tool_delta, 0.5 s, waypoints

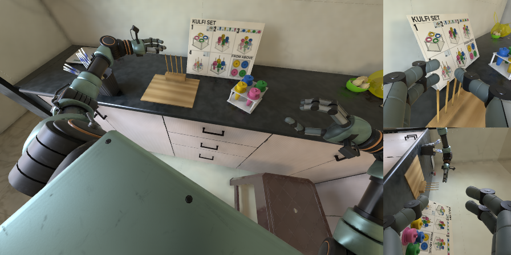R 312 292 237, -85 0 53, 0 -100 0, 52, tips 0 -35 146, 12 34 147, -12 34 147. L -155 326 713, 87 17 45, 46 0 -89, 20, tips 0 19 145, 12 -18 147, -12 -18 147. Base. Head 32 57. Camera 544, 0 84 54, 100 0 0

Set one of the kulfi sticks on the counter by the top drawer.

R500500499500500500501t500500500i500500500m500500500 L451487493503500499501t500500500i500500499m500501500 B500500500 E497500
